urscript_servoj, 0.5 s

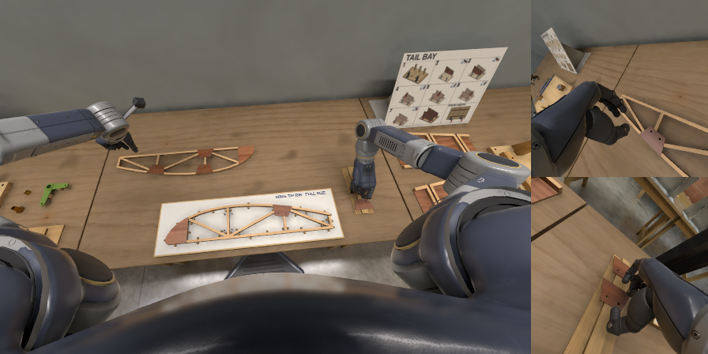R joints 55 64 -110 58 83 -97 -171, 367 -394 22, 0 0 -100, -100 1 -1, 30, tips 16 16 107, 16 78 108, 6 44 74, -10 40 66, -21 39 59. L joints 53 94 -126 81 -124 57 -75, 547 425 151, 0 0 -100, -58 -82 0, 18, tips 15 -30 124, 24 -64 125, 6 -64 125, -9 -40 66, -21 -39 59. Torso joints 736. Base. Head -6 63. Camera 97 -6 717, 45 -5 -89, -10 -100 0
servoj([0.9646, 1.1243, -1.9143, 1.0040, 1.4470, -1.6902, -2.9790]) # right
rq_move(176) # right
set_thumb([0.016, 0.016, 0.107]) # right
set_index([0.016, 0.078, 0.108]) # right
set_middle([0.006, 0.044, 0.074]) # right
set_ring([-0.010, 0.040, 0.066]) # right
set_little([-0.021, 0.039, 0.059]) # right
servoj([0.9178, 1.6464, -2.1943, 1.4175, -2.1631, 0.9869, -1.3148]) # left
rq_move(206) # left
set_thumb([0.015, -0.030, 0.124]) # left
set_index([0.024, -0.064, 0.125]) # left
set_middle([0.006, -0.064, 0.125]) # left
set_ring([-0.009, -0.040, 0.066]) # left
set_little([-0.021, -0.039, 0.059]) # left
set_torso([0.736])
set_base([0.000, 0.000, 0.0000])
set_head([-0.0991, 1.0988])

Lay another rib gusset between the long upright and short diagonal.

servoj([0.9607, 1.1233, -1.9119, 1.0028, 1.4473, -1.6913, -2.9767]) # right
set_thumb([0.015, 0.016, 0.108]) # right
set_index([0.023, -0.064, 0.125]) # left
set_ring([-0.009, -0.040, 0.067]) # left
set_little([-0.021, -0.039, 0.060]) # left
